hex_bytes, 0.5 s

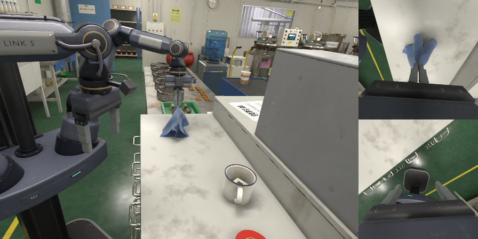R -174 268 431, -1 100 -1, -34 -1 -94, 91. L 11 317 809, 4 97 -24, 99 0 16, 3. Camera 456, 3 43 90, 100 -6 0

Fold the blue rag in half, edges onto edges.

8008008008008008002BB7D38137B57F77BF7FFF61
